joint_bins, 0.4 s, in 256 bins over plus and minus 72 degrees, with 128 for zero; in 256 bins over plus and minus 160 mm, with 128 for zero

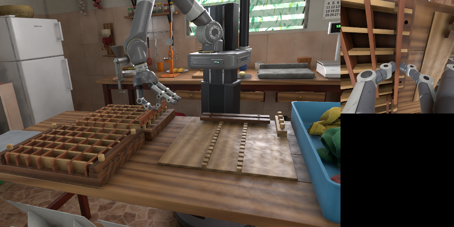R joints 33 38 19 116 -12 39 -131, 499 -80 103, -6 21 -98, -27 94 22, 3, tips 0 -13 175, 30 123 159, 0 13 178, -30 122 160. Torso joints 830. Base. Camera 1355 626 418, -78 -55 -30, -56 82 -6

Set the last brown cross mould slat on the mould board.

128 128 128 129 128 127 128 0 128 128 128 128 128 128 128 128 128 128 128 128 128 128 128 128
